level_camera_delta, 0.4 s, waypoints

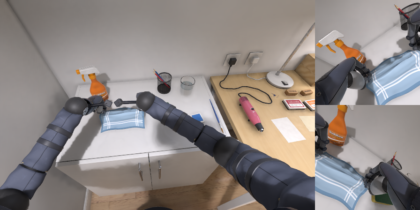R -82 616 479, -9 99 5, -11 -6 99, 0, tips 16 47 121, 21 55 124, 4 55 124, -12 51 122, -28 53 109. L -261 615 460, 8 99 7, 11 6 -99, 0, tips 15 -48 121, 21 -55 125, 4 -56 125, -13 -51 122, -27 -53 109. Camera 1444, 0 77 63, 100 0 0

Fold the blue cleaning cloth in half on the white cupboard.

R499475507505501500500t501507497i499492497m500497499r500500500l500500500 L500476506504500501500t502493497i499508497m500504498r500500500l500500500
